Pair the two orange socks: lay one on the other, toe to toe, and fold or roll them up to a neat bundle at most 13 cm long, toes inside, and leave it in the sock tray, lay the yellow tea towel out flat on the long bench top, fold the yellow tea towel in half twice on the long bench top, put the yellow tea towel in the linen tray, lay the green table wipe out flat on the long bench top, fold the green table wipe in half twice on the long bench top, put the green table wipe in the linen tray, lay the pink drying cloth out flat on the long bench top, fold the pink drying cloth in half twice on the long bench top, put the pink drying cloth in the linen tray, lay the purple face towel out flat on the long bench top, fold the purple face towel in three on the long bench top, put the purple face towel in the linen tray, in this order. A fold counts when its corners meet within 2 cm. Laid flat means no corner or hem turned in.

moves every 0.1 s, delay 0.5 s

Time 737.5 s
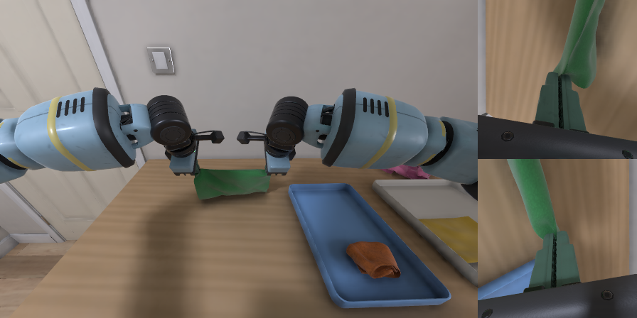C533 R525572348499588548499452588002e594527288 L468572348500588548502548412001e401527285 E500532

R500512481 L500512482498500500500
R500517480497500500500 L500518481497500500500
R500516482 L500515484497500500500
R500516483498500500500 L501516484
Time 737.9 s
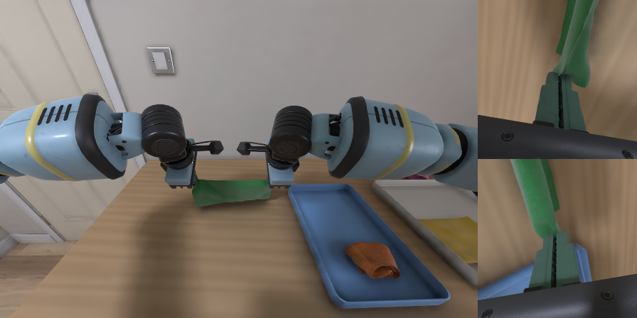C533 R525576340499589545499455589002e596529288 L468576340500590545502545410001e398527283 E500532

R500517484498500500500 L500516484498500500500
R500517485498500499500 L500517485
R501517486498500499500 L500518486498500500500
R501518486 L500518486e498505500
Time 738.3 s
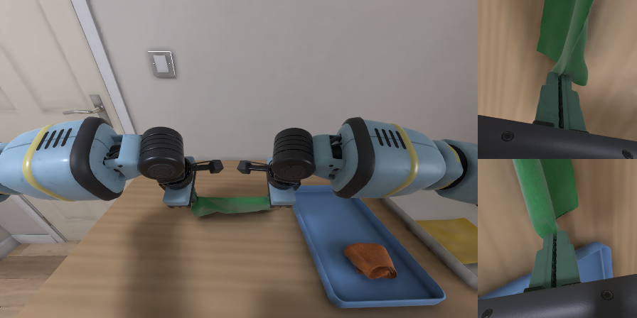C533 R525584332499591541499458591002e599533287 L468584332500591541501541409001e396533283 E500532

R501518486e503507500 L500518485
R501516485499500500500 L499517484499500500500
R500513485 L499515484
R500518484 L499518484
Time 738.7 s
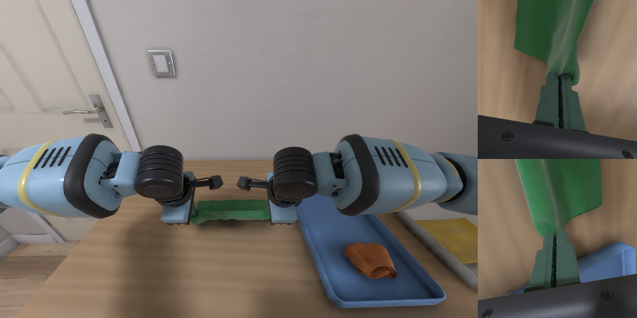C533 R525592325500592539499461592002e600537287 L469592325500592539501539408001e394536283 E500532

R500516484 L500516484
R501515484 L500514484
R501511487 L500511487
R501507491 L500507492
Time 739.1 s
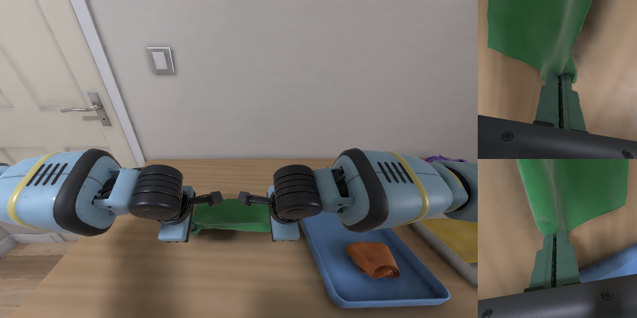C533 R525598318499593538499462593002e601538287 L468598317500593538501538407001e393537282 E500532

L500503496
R500501499 L500501499
hold
hold
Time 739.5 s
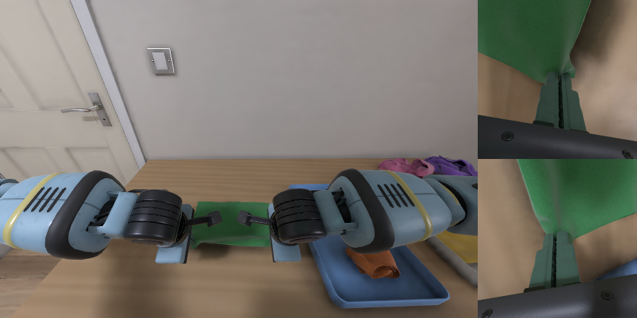C533 R526604312499593538499462593002e601542287 L468604311500593538502538407001e393541282 E500532

hold
R500500498500500500514 L500500498500500500514
R500500496500500500524 L500499496500500500524
R501498495 L499498495
